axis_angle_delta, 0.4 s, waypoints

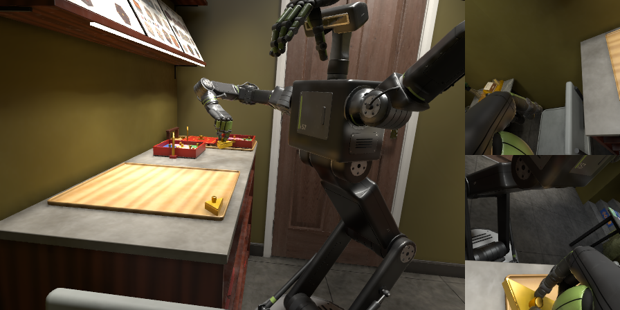R 288 -322 1003, 0 1 -100, -45 90 0, 3, tips 16 34 124, 17 57 126, 7 45 63, -10 43 56, -22 42 51. L 342 254 1276, 0 0 -100, -100 0 0, 96, tips 15 12 123, 21 -106 124, 4 -106 125, -13 -107 122, -28 -104 102. Base. Camera 705 789 1196, -38 -90 -22, -93 38 4

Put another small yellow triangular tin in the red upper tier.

right position: -0.6 -7.6 0.1; rotation: -0.01 0.00 -1.00 27.0; gripper: 0.1; thumb: 0.2 1.1 -0.3; index: 0.1 -0.9 -0.3; middle: 0.0 0.0 0.0; ring: 0.0 0.0 0.0; little: 0.0 0.0 0.0
left position: -0.1 0.0 0.0
base: 0.0 0.0 0.0
